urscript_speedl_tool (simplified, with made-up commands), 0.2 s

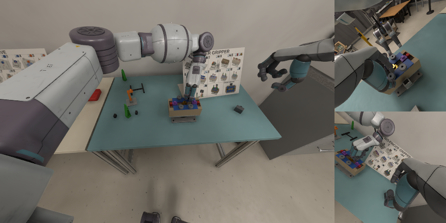R 382 261 347, 0 100 0, -26 0 97, 13, tips 24 34 133, 26 82 135, 9 54 93. L 122 428 471, -1 100 -2, 17 2 99, 21, tips 22 -37 153, 34 -79 155, 9 -78 155. Base. Head 11 51. Camera 561, 0 77 63, 100 0 0

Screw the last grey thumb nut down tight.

right: speedl(in_tool([0.000, 0.000, 0.000, 0.00, 0.00, 0.00]), a=5)
right: rq_move(225)
right: set_thumb([0.000, 0.000, 0.000])
right: set_index([0.000, 0.000, 0.000])
right: set_middle([0.000, 0.000, 0.000])
left: speedl(in_tool([0.003, -0.004, -0.007, -0.01, -0.03, -2.00]), a=5)
left: rq_move(197)
left: set_thumb([-0.002, 0.019, 0.001])
left: set_index([-0.004, -0.016, 0.000])
left: set_middle([0.000, -0.006, 0.000])
set_base([0.000, 0.000, 0.00])
set_head([0.00, 0.00])
